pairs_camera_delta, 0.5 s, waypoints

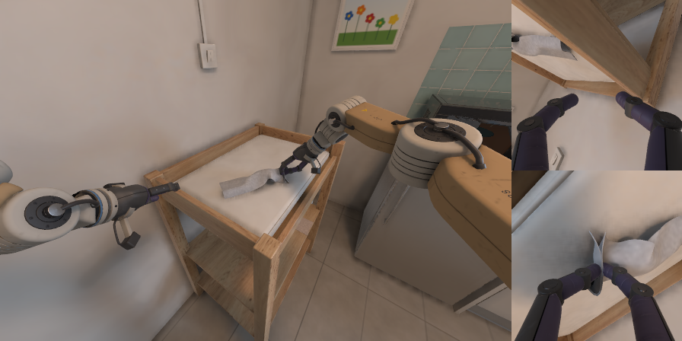R 115 6 662, -51 54 67, -85 -18 -50, 0, tips 0 -2 144, 0 10 149. L -236 59 437, 16 0 99, -90 41 14, 46, tips 0 32 146, 0 -31 146. Head -10 33. Camera 1304, 0 -84 -55

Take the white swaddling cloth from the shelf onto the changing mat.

R: position x=+27 y=-11 z=+19 rotation rx=+9.9 ry=+1.2 rz=+7.5 thumb thumb_x=+0 thumb_y=+25 thumb_z=-17 index index_x=+0 index_y=-47 index_z=-35 | L: position x=+1 y=+0 z=+0 grip=+1 thumb thumb_x=+0 thumb_y=+0 thumb_z=+0 index index_x=+0 index_y=+0 index_z=+1
